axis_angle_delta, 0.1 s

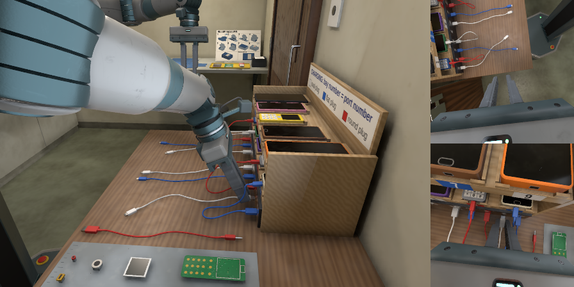R 678 -243 35, 41 -10 -91, -26 -97 -1, 15. L 605 228 209, -5 -20 -98, -96 26 0, 24. Camera 524 -717 416, 16 88 -45, 98 -18 0

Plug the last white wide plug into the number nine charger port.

right position: 0.2 0.1 -0.1; rotation: 0.32 -0.04 -0.95 0.1; gripper: 0.0
left position: 0.0 0.0 0.0
